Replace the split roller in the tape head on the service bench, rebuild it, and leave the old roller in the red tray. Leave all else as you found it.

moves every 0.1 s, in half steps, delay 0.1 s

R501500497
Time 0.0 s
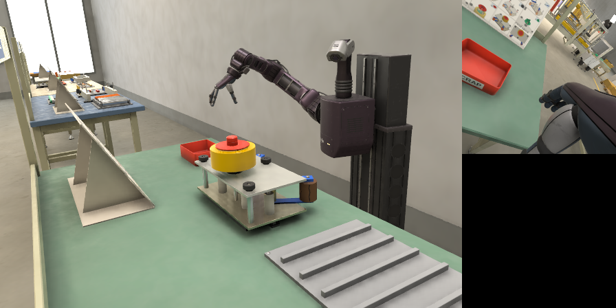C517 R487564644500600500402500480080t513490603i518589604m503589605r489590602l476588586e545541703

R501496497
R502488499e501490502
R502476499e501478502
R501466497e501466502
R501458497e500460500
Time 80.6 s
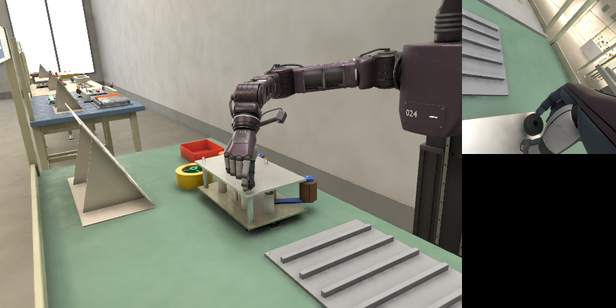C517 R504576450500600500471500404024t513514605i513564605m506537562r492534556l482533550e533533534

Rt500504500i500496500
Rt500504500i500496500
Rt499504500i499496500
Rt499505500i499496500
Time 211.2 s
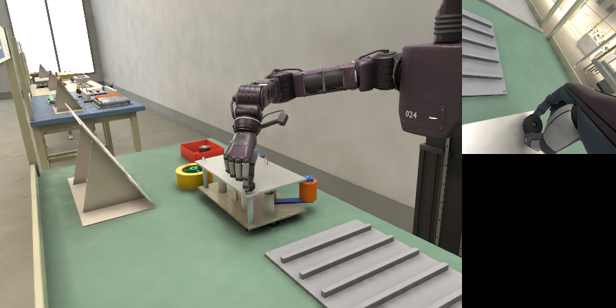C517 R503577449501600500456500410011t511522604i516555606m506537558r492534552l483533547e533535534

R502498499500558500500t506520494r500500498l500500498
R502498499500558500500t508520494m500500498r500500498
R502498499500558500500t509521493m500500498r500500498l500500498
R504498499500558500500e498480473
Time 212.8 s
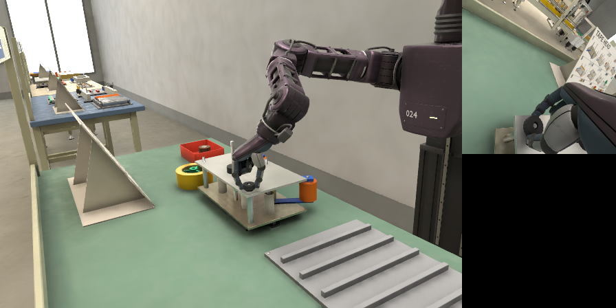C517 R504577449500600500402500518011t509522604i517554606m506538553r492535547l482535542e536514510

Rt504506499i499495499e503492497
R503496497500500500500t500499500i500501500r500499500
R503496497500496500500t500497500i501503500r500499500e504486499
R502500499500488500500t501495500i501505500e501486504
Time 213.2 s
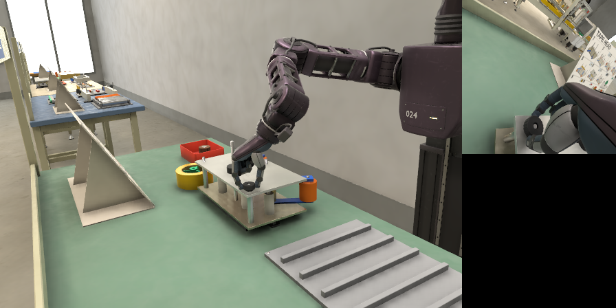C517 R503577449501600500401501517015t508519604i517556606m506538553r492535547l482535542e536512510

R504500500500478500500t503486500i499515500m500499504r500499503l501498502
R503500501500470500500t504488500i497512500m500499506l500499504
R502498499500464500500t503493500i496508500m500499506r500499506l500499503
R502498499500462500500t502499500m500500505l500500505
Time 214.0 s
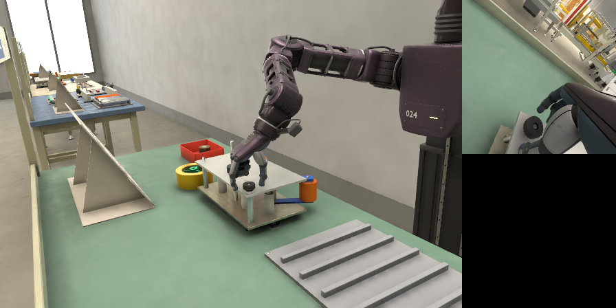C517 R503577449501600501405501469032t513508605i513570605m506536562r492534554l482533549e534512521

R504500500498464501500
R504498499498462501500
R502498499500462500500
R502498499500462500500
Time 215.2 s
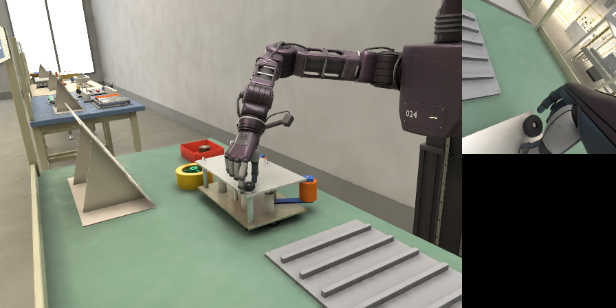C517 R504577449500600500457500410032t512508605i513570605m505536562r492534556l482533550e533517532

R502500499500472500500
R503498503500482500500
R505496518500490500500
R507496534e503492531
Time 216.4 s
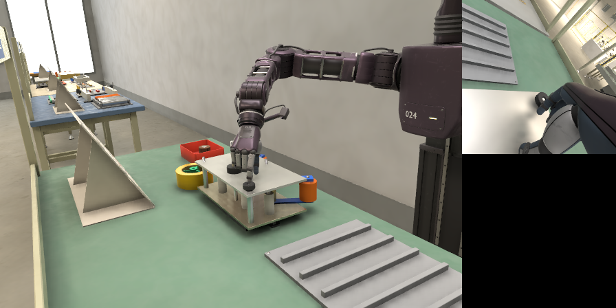C517 R510577461500600500471500404030t512509605i512566605m505536562r492534556l482533550e535518545

R508500443i500503500
R477500451e492504452
R463500482e496504472
R465498509
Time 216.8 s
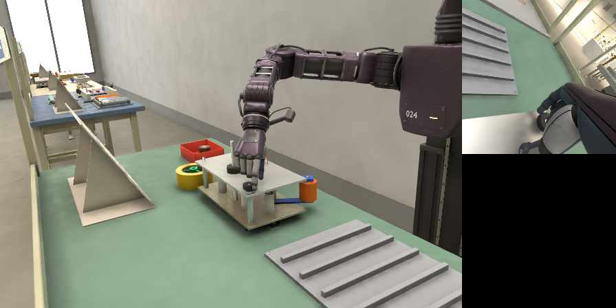C517 R507577452501600501471501404032t512509605i513570606m505536562r492534556l482533550e533518536

R472498522
R480498525
R488500530
R503500535i500493500
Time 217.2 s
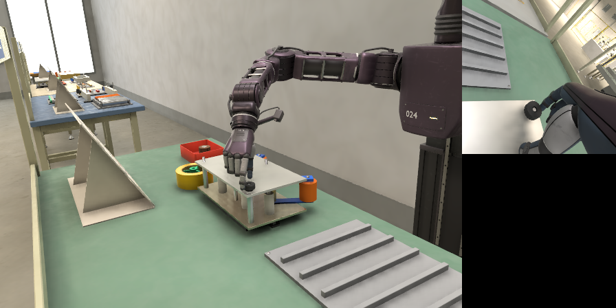C517 R502577457500600500471500404034t512509605i512574605m505536562r492534556l482533550e534520539

R528498534i501493500
R548498524
R554498490i501498500
R543498456i500501500
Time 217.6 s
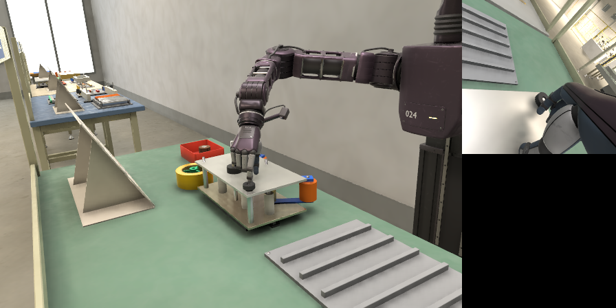C517 R510577461500600500471500404030t512509604i513567605m505536562r492534556l482533550e535518545

R510500443i500503500e492494452
R476500449e492502447
R460502464e494512457
R463502476e496514467
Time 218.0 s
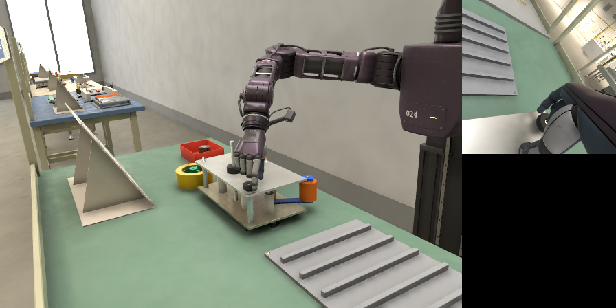C517 R507577451501600501471501404032t512509605i513570605m505536562r492534556l482533550e533519534

R478500487
hold
hold
hold
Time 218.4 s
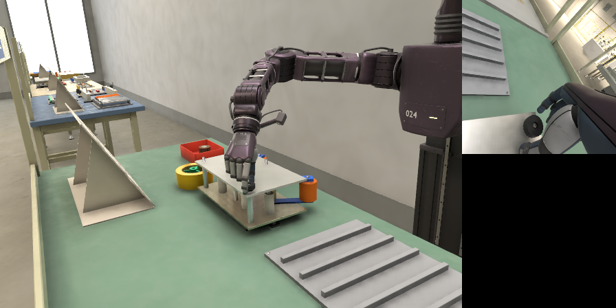C517 R504577449500600500471501404032t512509605i513570605m505536562r492534556l482533550e533520532

hold
Rt500505500i500495500
hold
Rt500505500i500495500
Rt500504500i500495500
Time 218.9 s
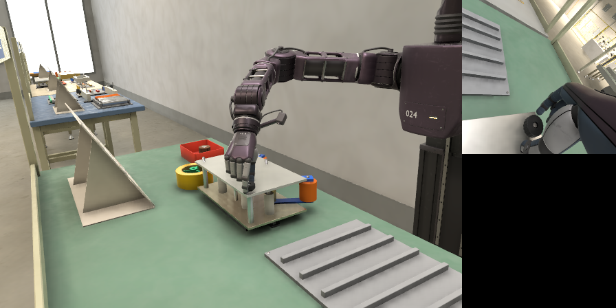C517 R504577449500600500471500404025t512513605i513565605m505536562r492534556l482533550e533520532

Rt500504500i500495500
Rt500504500i500495500
Rt500504500i500495500
Rt500504500i500495500
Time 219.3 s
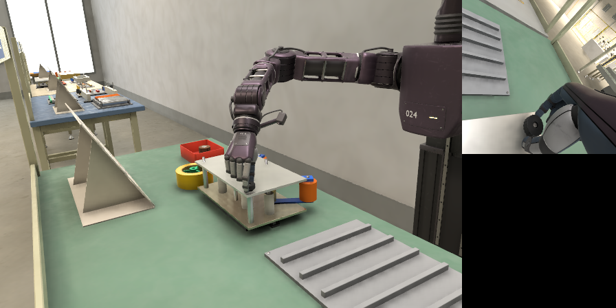C517 R504577449500600500471500404018t512518605i513559605m506536562r492534556l482533550e533520532

Rt500505500i500495500
Rt500505500i500499500
Rt500501500i500499500
Rt501508498i501491498m500500499r500500499
Rt501515496i502483495m500500497r500500497l500500498
Rt502521493i503478492l501500498
R502500499500512500500m500500497
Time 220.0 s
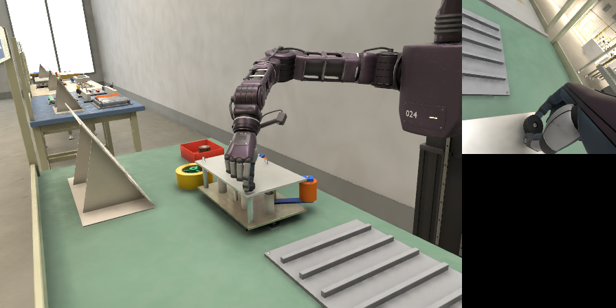C517 R504577449500600500471500404012t512522604i513556605m506537560r492534554l482533549e533520532

R502498499500536500500t503521493i504478492m500500497r500500498l501501498
R502498499500552500500r500500498l500500498
R500500500500558500500m500500497r500500498l500500498
R500498500501558502500t507521493i502479492r500500498l500500498
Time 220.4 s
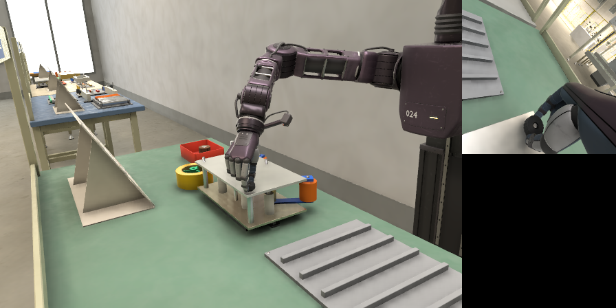C517 R504577449501600500447501415011t509522604i514556605m506537557r492534551l482534547e534514531

R502498499501558502500e504480477
R504498499500560500500t509521493m500500498r499500498l500500498
R506498498500560500500
R506498498500560500500e505490462
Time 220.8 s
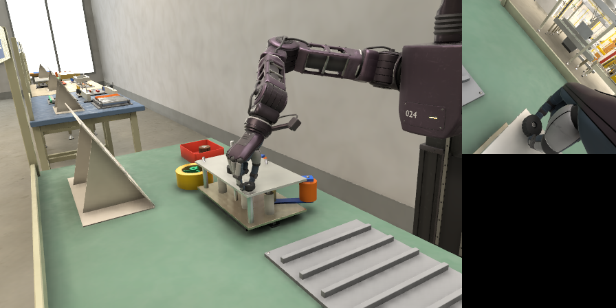C517 R503578450500600500417501444009t507523604i513554605m506537554r492533549l482534544e534512526

R508498493500558500500t512520494i503482494m500501499r500501499l500501499
R509496490500558500500
R509496490500558500500t508518494i503483493
R512498491500558500500e513488444
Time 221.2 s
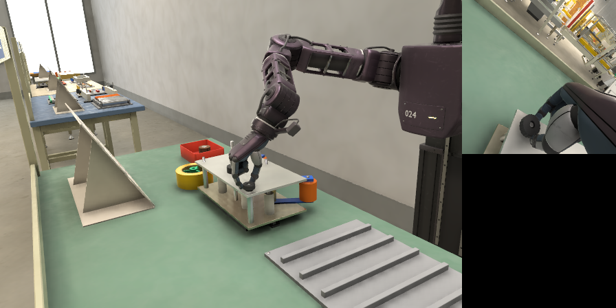C517 R503578450500600500402500482006t504526603i513551605m506537553r492534548l482535543e535511517

R511498489499558498500t510519495i503481493r500501499e519478433
R510496487499546498500e519478443
Re511488468
R510496487502506499500
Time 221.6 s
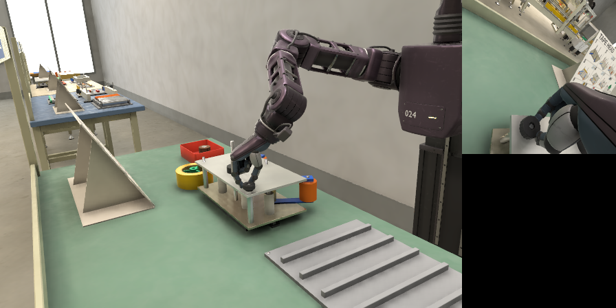C517 R503578451500600500402500518000t500532601i513550605m506538553r492535547l482535543e538507508

hold
hold
Rt514511497r500501500
R510496487499498498500t513503500i502491496m500500502r500500501l500500501
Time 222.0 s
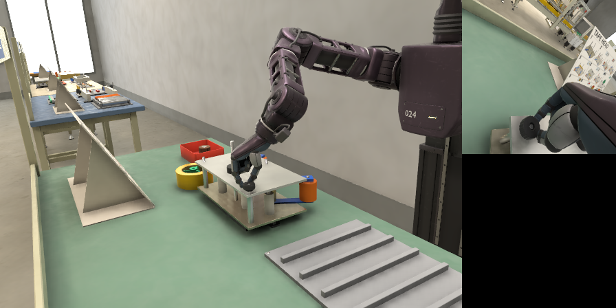C517 R503577451500600501402500519000t500533601i513550605m506538553r492535547l482535543e538507507

R510498487499492498500t511488503i500507500m500498504r500499505l501498502e503492501
R508498488499484498500t512477504i499518501m499499508r500497505l500499504
R508498488499476498500t513476503i499519500r500499506l500499503
R504500494500470500500t513481501i499515500m500501505
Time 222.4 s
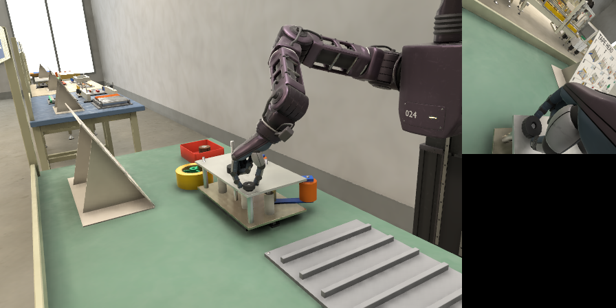C517 R504577449500600500400500509024t510514604i513565606m505536560r492533553l482533547e538506508

R503500501500466500500t504493500i500505500r500501503l500500501
R501498504499462498500t500499500m500500501l500500501
R504498499499462498500i500499500l500500501
R504500499500462500500t499502500l500500501
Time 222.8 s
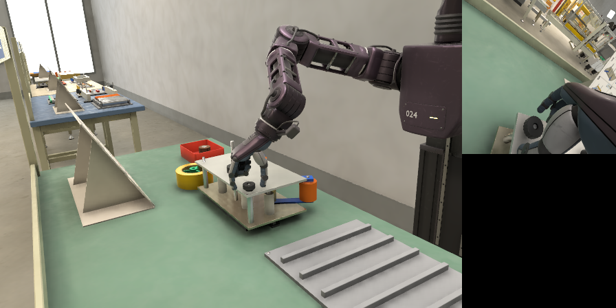C517 R503577449501600500401501487034t513507604i513570606m505537562r492534555l482533548e537506513

R504500499500462500500l500500501
R504498499500462500500l501500502
R502498499498462501500
R502498499500462500500
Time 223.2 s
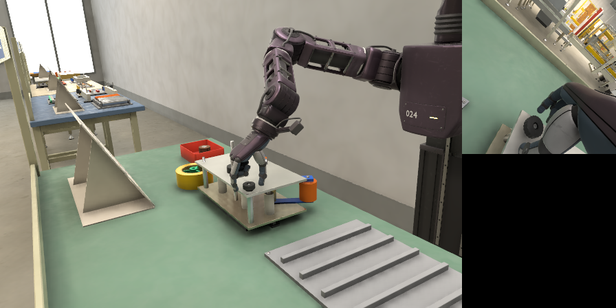C517 R504577449500600500410500457032t513508604i513570605m505537562r492534556l482533550e536507521

R502500499500462500500
R502500499500464500500
R502500499500462500500
R504498499500462500500
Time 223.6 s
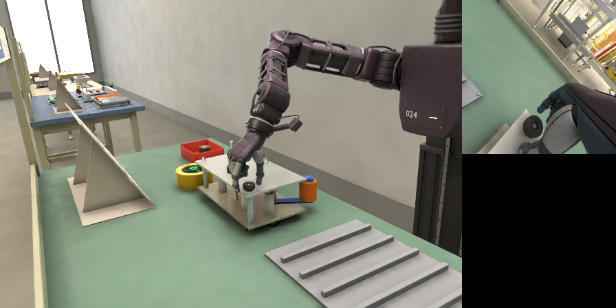C517 R503578449500600501423500437032t513508604i513570605m505537562r492534556l482533550e535508525

R504498499500462500500e499502515
R503498501500464500500
R502498499500462500500
R502500499500462500500
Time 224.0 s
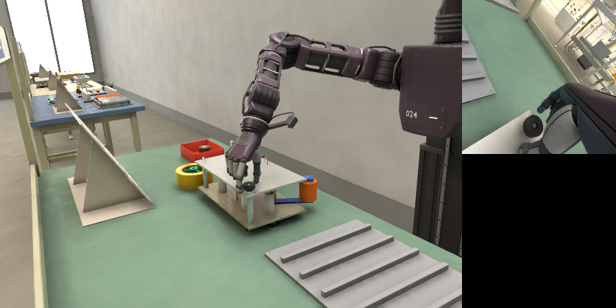C517 R504577449500600501445501416032t513508604i513570605m505537562r492534556l482533550e535510529

R502498499498464501500
R504498499498466501500
R504498500500472500500
R503500503500480500500
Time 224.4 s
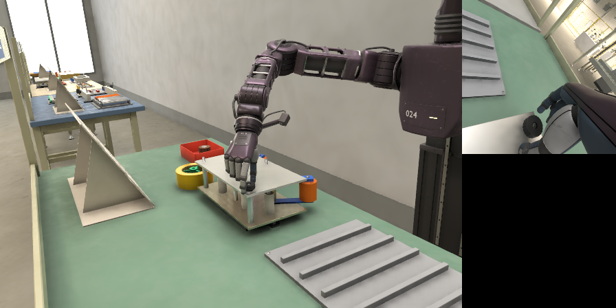C517 R504577449500600500467500406032t513508604i513570605m505537562r492534556l482533550e533516531

R505498518500490500500
R506496532
R500494534
R492498529e502500521
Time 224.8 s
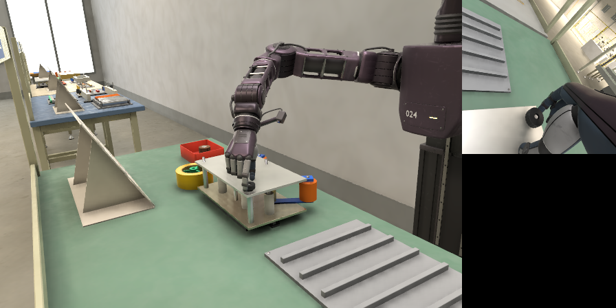C517 R504577453500600500471500404033t513508604i512573605m505537562r492534556l482533550e534516535

R492500529i501495500e502500521
R501500532i501492500e504496526
R526500533i501492500
R549498526i501491500
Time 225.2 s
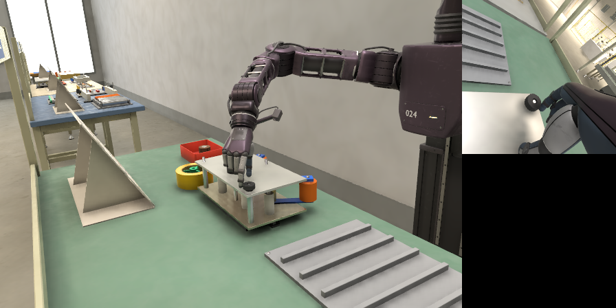C517 R504577460500600500471500404032t513509604i512570605m505537562r492534556l482533550e535516542

R557498491
R545498457i500500501
R510500443i500503500
R477500451i500503500
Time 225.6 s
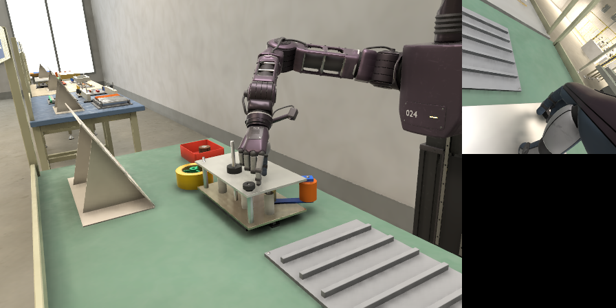C517 R511577455500600500471500404031t513509604i513568605m505537562r492534556l482533550e534513539

R463500482
R465498509i500501500
R473498523
R480500525e501502515
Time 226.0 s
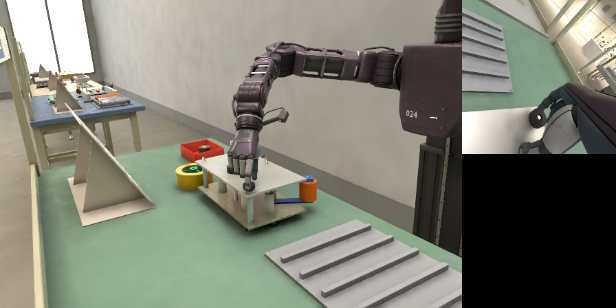C517 R504577454500600500471500404034t513509604i513575605m505537562r492534556l482533550e534517536

R488500530i499493500
R502498533i500492500
R526498535
R549498526i501493500
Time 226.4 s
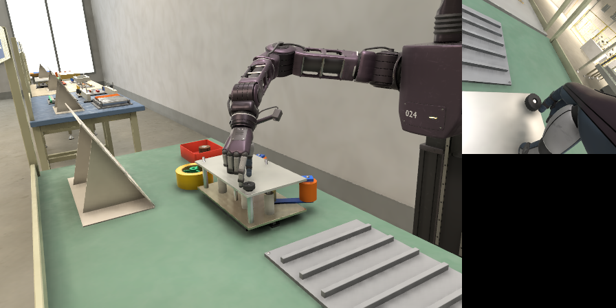C517 R504577461500600500471500404031t513509604i512569605m505537562r492534556l482533550e535516542

R557498491i501498500
R545498457i500501500
R508500443i500503500e493494449
R473500448e492506445
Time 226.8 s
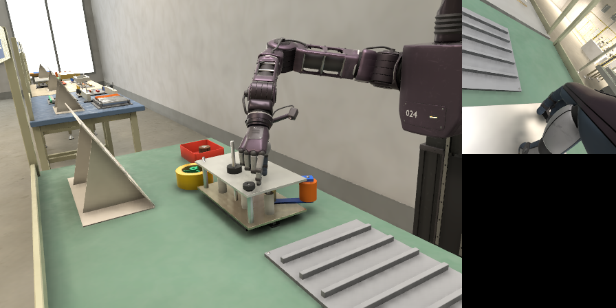C517 R511577455500600500471500404031t513509604i513568605m505537562r492534556l482533550e535513539

R460502462e493514455
R463502476
R479502489
hold
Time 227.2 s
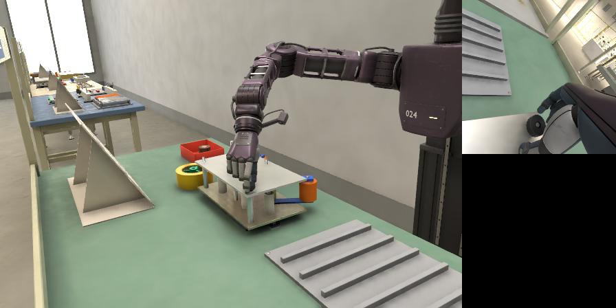C517 R504577449501600500471500404031t513509604i512569605m505537562r492534556l482533550e533516531

R502498499
hold
hold
Rt500506500i500495500
hold
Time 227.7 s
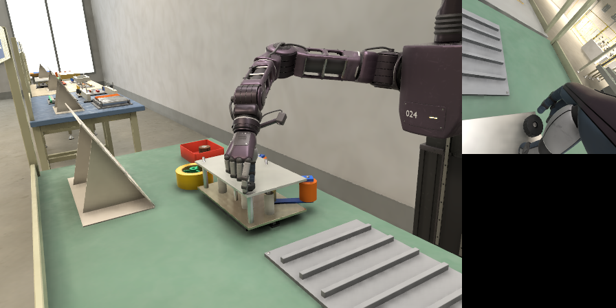C517 R504577449500600500471500404031t513509604i512569605m505537562r492534556l482533550e533516531

Ri500495500
Rt500504500i500495500
Rt500504500
Ri500496500
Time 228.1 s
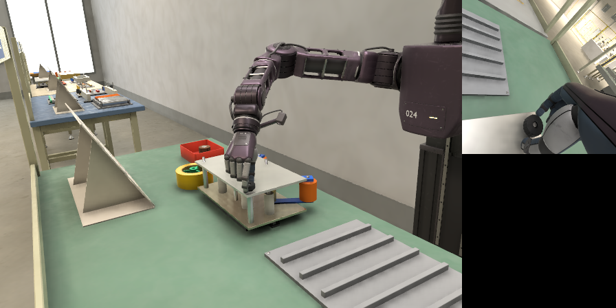C517 R504577449500600500471500404020t513517604i513562605m505536562r492534556l482533550e533516531

Rt500504500i500496500
Rt500504500i500496500
Rt500504500i500496500
Rt500504500i500496500
Rt500501500i500501500
Rt500507499i501494499r500500499l500500499
Rt501514496i502486496m500500498r500500497l500500498
Rt502520493i503480493m500500497
R501500497500512500500l500500498
